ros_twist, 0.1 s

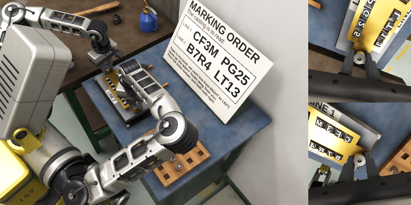R 383 -69 53, 0 0 -100, 50 -86 0, 24. L 435 147 52, 0 1 -100, -100 4 0, 24. Base. Camera 52 -487 912, 38 37 -85, 67 -74 -2

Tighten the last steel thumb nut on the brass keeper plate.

right_twist: {linear: {x: 0.000, y: 0.000, z: 0.000}, angular: {x: 0.00, y: 0.00, z: -2.05}}
right_gripper: {position: 0.000}
left_twist: {linear: {x: -0.005, y: -0.001, z: -0.001}, angular: {x: 0.01, y: 0.00, z: -2.08}}
left_gripper: {position: 0.000}
cmd_vel: {linear: {x: 0.000, y: 0.000}, angular: {z: 0.00}}
